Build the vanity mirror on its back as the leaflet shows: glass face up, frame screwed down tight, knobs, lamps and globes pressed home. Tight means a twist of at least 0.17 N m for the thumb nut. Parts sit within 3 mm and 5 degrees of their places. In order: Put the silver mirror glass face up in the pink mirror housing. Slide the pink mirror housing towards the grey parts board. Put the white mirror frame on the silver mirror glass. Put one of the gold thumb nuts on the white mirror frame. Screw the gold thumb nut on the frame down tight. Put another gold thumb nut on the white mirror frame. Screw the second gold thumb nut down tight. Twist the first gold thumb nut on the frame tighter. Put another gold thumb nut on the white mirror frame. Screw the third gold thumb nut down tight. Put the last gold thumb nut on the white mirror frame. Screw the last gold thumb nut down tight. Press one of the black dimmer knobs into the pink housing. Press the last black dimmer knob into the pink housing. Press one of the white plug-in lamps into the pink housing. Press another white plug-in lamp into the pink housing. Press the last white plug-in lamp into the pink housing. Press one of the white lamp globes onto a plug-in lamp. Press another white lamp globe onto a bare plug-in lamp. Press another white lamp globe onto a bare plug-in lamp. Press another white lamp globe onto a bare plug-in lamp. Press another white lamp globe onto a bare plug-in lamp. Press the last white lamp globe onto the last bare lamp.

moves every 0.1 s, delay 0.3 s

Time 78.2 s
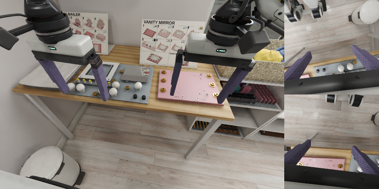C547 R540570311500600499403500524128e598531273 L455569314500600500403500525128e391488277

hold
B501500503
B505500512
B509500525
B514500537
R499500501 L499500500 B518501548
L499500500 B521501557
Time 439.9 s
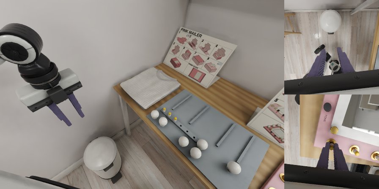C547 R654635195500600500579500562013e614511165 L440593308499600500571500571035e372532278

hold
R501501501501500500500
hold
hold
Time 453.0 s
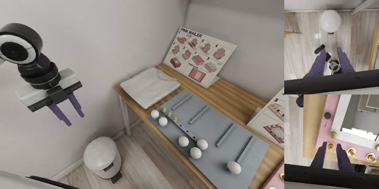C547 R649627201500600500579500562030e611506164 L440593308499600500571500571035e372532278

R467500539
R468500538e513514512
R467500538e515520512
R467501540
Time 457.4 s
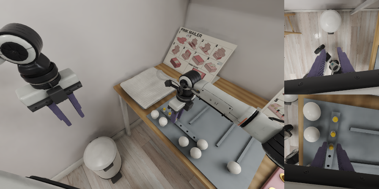C547 R543640335500600500579500562030e584571271 L440593308499600500571500571035e372532278

hold
hold
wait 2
R500500500
hold
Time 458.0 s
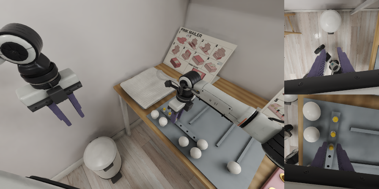C547 R543640335499600500579500562015e584571271 L440593308499600500571500571035e372532278

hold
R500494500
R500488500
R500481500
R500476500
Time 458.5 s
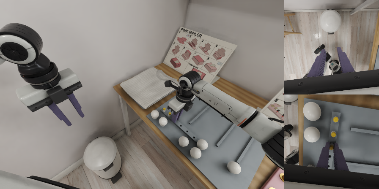C547 R543639334499600500579500562013e585571271 L440593308499600500571500571035e372532278

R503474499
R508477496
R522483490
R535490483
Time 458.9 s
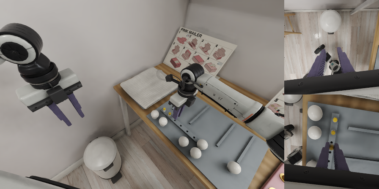C547 R543631334499600501579500562015e586568272 L440593308499600500571500571035e372532278

R542496480e533504477
R543500480
R543501480
R542500480
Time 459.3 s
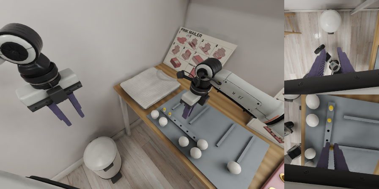C547 R554624329499600501579500562013e595566268 L440593308500600500571500571035e372532278

R543500480
R543500480
R543499480
R543500479
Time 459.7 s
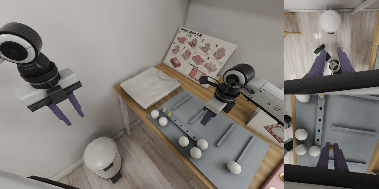C547 R576624319499600501579500562013e612566253 L440593308500600500571500571035e372532278

R543500479
R543500480
R543500481
R543501481
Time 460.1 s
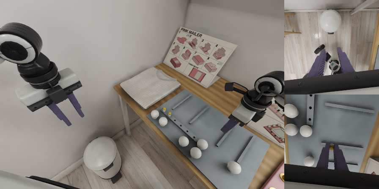C547 R595624309499600501579500562013e622562239 L440593308500600500571500571035e372532278

R543501480
R543500480
R543500480
R543500480
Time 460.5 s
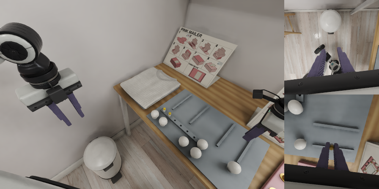C547 R612624301499600500579500562013e627559229 L440593308500600500571500571035e372532278

R543500480
R543500480
R544500480
R543501480
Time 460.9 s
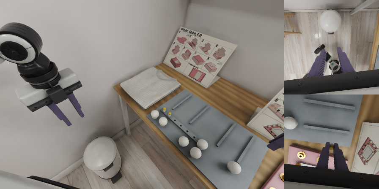C547 R633624291499600500579500562013e631553216 L440593308500600500571500571035e372532278

R538504482
R530507485
R517508491
R506509497
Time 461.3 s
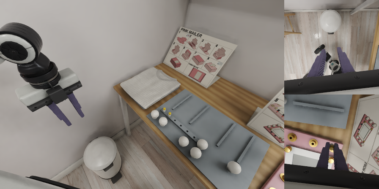C547 R651625282499600501579501562013e632549210 L440593308500600500571500571035e372532278

R500506500
hold
hold
hold
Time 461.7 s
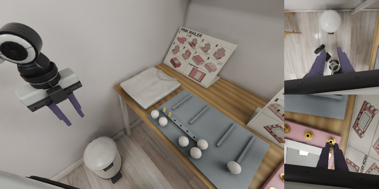C547 R656628280499600500579500562013e632550209 L440593308500600500571500571035e372532278

R500503500
R500506500
R499509499
R499511499
R499510499
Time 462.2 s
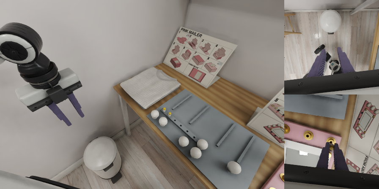C547 R656629280499600500579500562013e632550209 L440593308499600500571500571035e372532278

R500508499
R500506500
R500505500
R500504500
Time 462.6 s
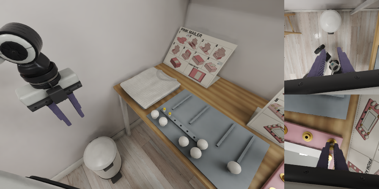C547 R655634279499600500579500562013e632551209 L440593308499600500571500571035e372532278

R500503500
R500502500
hold
hold
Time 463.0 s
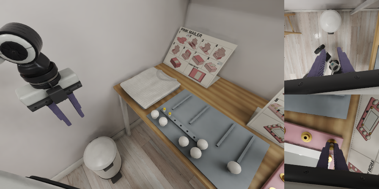C547 R655636279499600500579500562013e631552210 L440593308499600500571500571035e372532278

hold
R500501500
R500502500
R500503500
R500504500
R500504500
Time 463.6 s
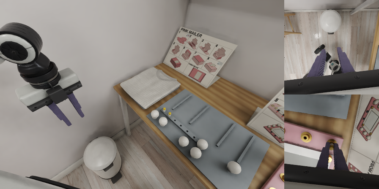C547 R655636279499600500579500562013e631552210 L440593308499600500571500571035e372532278

R500504500
R500505500
R500506500
hold
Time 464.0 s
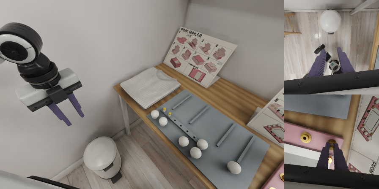C547 R656637279499600500579500562013e631552210 L440593308500600500571500571035e372532278

hold
R500504500
R500503500500499500500
hold
R500502500
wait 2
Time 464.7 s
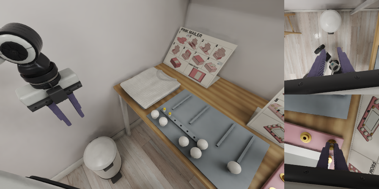C547 R656637279499600500578500562013e631552210 L440593308500600500571500571035e372532278

R500501500
hold
R500500500
hold
hold
hold
R500499501
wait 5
R500499500500500500517
hold
hold
hold
R500499500
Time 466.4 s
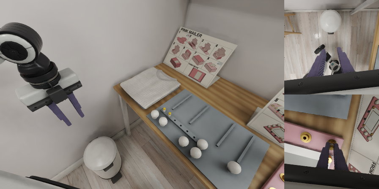C547 R655637279499600500578501562013e631552210 L440593308499600500571500571035e372532278

hold
R500497500
R500492500
R499485500
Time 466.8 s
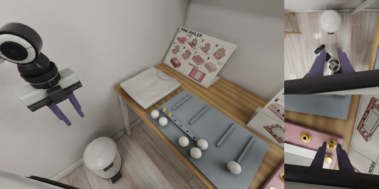C547 R655637279499600500578500562030e631552210 L440593308499600500571500571035e372532278

R497480501
R488480506
R474486513
R463493518500500500500
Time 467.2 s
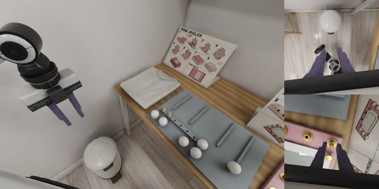C547 R655631280499600500578500562030e632550209 L440593308499600500571500571035e372532278

R459498521
R458500521
R458501521
R458500521
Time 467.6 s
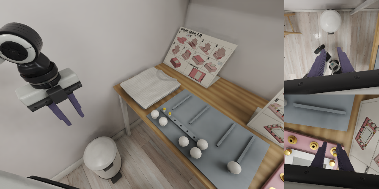C547 R640626287500600501578500562030e631552213 L440593308499600500571500571035e372532278

R457500521
R457500521
R458500522
R458500522
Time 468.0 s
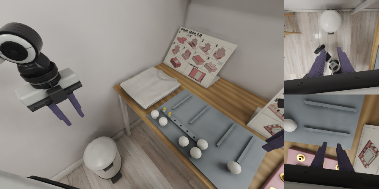C547 R622627297500600500578500562030e629557222 L440593308499600500571500571035e372532278

R458501521
R458501522
R458501522
R458500522
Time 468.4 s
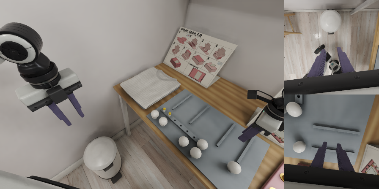C547 R605627305500600500578500562030e625561231 L440593308499600500571500571035e372532278

R458499521
R458499522
R458500522
R458500522
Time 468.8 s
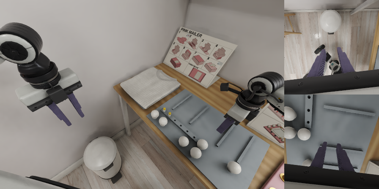C547 R584627317499600500578500562030e615566248 L440593308499600500571500571035e372532278

R458500521
R458499522
R458499522
R459499522
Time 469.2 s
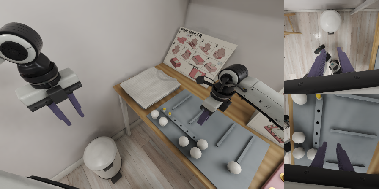C547 R566627327499600500578501562030e603567262 L440593308499600500571500571035e372532278

R458500521
R461502520
R466505517
R476507512
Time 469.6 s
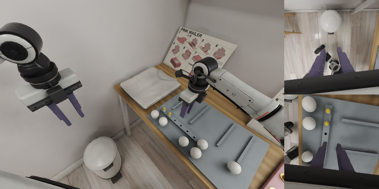C547 R547626336499600500578501562030e587566273 L440593308499600500571500571035e372532278

R489509506
R498508501
hold
hold
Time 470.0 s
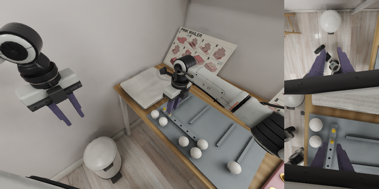C547 R537629342500600500578500562030e576565278 L440593308499600500571500571035e372532278

hold
R501504501
R501508501
R500512501
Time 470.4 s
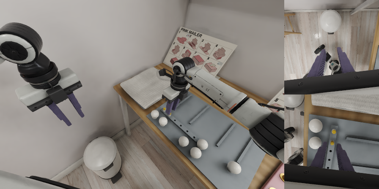C547 R537630342499600500578500562030e576565278 L440593308499600500571500571035e372532278

R500514501
R500514501
R500513500
R500510500
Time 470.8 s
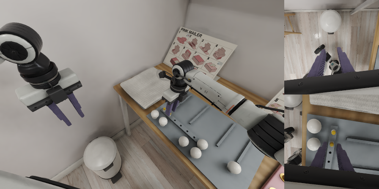C547 R537635342499600500578500562030e575567277 L440593308499600500571500571035e372532278

R500507500
hold
R500501500
hold
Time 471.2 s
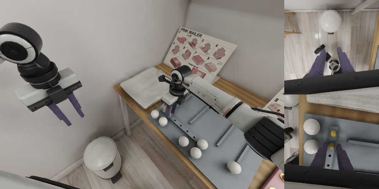C547 R537640342499600500578500562030e574568277 L440593308499600500571500571035e372532278

hold
R500500500500500500470
hold
hold
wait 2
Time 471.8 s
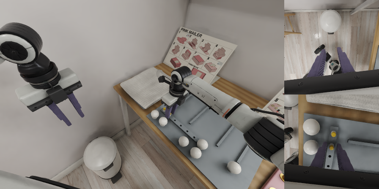C547 R537640342499600500578500562028e574568277 L440593308499600500571500571035e372532278

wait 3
R500494500
R500488500
R501481500
R501476500
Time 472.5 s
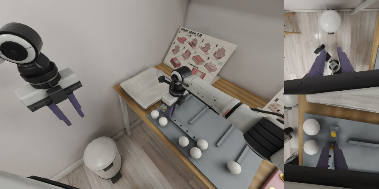C547 R537640342499600500578500562013e574568277 L440593308499600500571500571035e372532278

R502475499
R506477495
R519484486
R532490477e535507483
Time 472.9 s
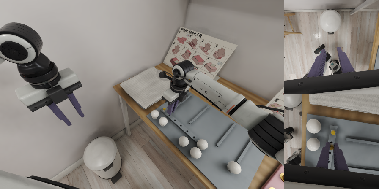C547 R537631342499600501578500562013e577564278 L440593308499600500571500571035e372532278

R537496473
R538499472
R538500472
R538501472
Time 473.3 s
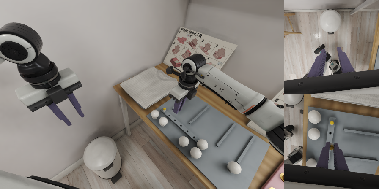C547 R547625335499600501578500562013e591566271 L440593308500600500571500571035e372532278

R538501472
R538500473
R538500473
R538500473
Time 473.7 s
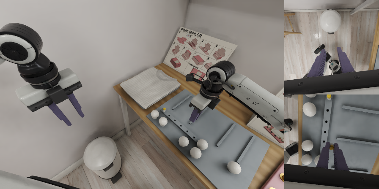C547 R562624324499600501578500562013e603567261 L440593308500600500571500571035e372532277

R538500472
R538500472
R539501472
R539501472
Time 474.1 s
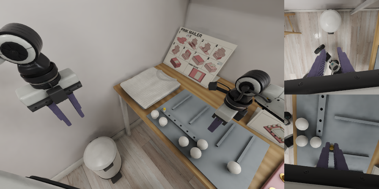C547 R581624310499600501578500562013e619565242 L440593308500600500571500571035e372532277

R538500473
R538500473
R539501472
R538500472
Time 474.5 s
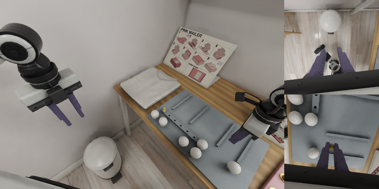C547 R596625299499600501578500562013e626561230 L440593308500600500571500571035e372532277

R538500472
R538500472
R538500473
R537500474
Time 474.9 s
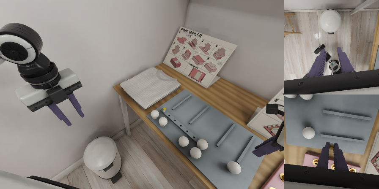C547 R614625285499600501578500562013e632551209 L440593308500600500571500571035e372532278

R533503476
R527506480
R516508489
R505509496
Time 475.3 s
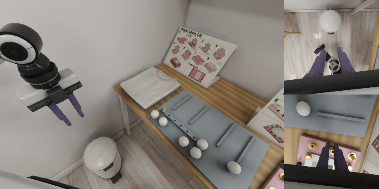C547 R631625273499600501578500562013e632541198 L440593308500600500571500571035e372532278

R501507500
hold
hold
hold
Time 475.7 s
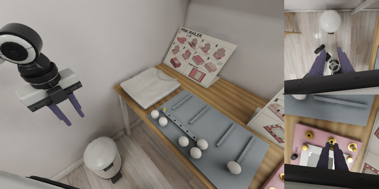C547 R637628268499600500578500562013e632540196 L440593308500600500571500571035e372532278

R499502500
R500505500
R500509499
R500511499
R500510500
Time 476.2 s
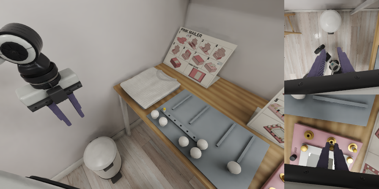C547 R636629268499600500578500562013e632540197 L440593308499600500571500571035e372532278

R500508500
R500506500
R500505500
R500504500
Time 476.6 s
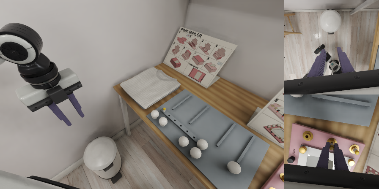C547 R637634268499600500578500562013e632542197 L440593308499600500571500571035e372532278

R500503500
hold
hold
hold
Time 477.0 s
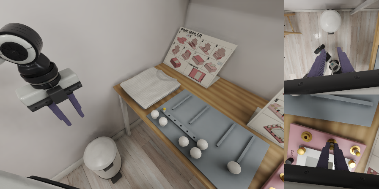C547 R637636268499600500578500562013e632542198 L440593308499600500571500571035e372532278

R500501500
R500502500
R499504500
R499504500
R499505500
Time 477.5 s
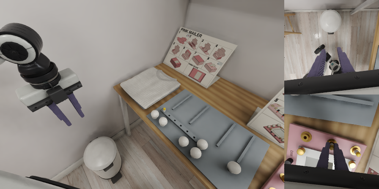C547 R637636268499600500578500562013e632543198 L440593308499600500571500571035e372532278

R500505500
R499506500
hold
R499507500
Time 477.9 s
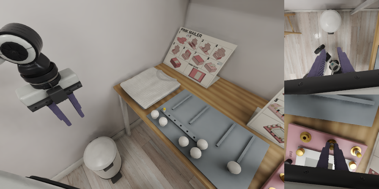C547 R637638268500600501578500562013e632543198 L440593308500600500571500571035e372532278

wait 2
R499505500
R499504500
R499502500
hold
R499501500
